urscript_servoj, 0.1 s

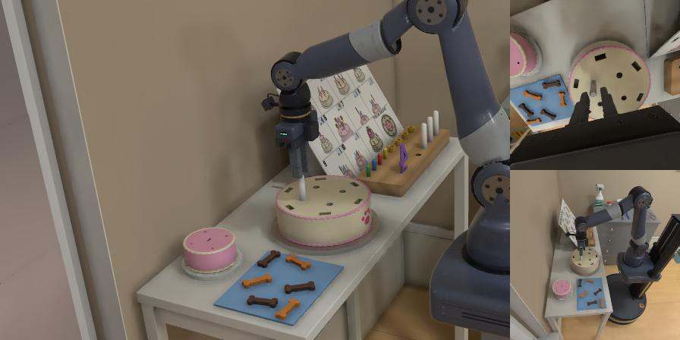R joints -6 25 85 0 70 6, 489 44 994, 0 0 -100, 0 -100 0, 23. Torso joints 465. Base. Camera -323 1450 1740, 50 -76 -41, -85 -51 -11
servoj([-0.1017, 0.4356, 1.4882, -0.0028, 1.2224, 0.1042])
rq_move(201)
set_torso([0.465])
set_base([0.000, 0.000, 0.0000])

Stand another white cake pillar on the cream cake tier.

servoj([-0.0420, 0.4045, 1.4971, -0.0036, 1.2457, 0.0445])
rq_move(190)
